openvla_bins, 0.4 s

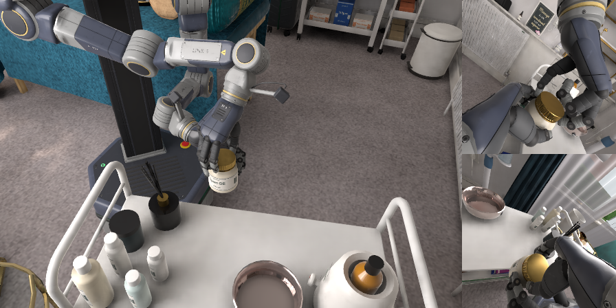R -20 10 788, -1 72 69, -64 53 -57, 53, tips 16 13 125, 24 80 125, 6 80 125, -10 40 64, -21 39 58. L -20 36 814, 20 84 -50, -98 15 -14, 62, tips 15 -9 124, 22 -86 125, 4 -86 125, -12 -85 122, -27 -80 109. Camera 1287, 1 -72 -69

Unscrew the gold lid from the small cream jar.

128 128 128 128 128 128 98 128 132 125 127 125 126 128 125 127 128 128 125 128 128 126 128 128 128 128 128 128 126 128 128 128 128 128 128 128 128 128 128 128 128 128 128 128
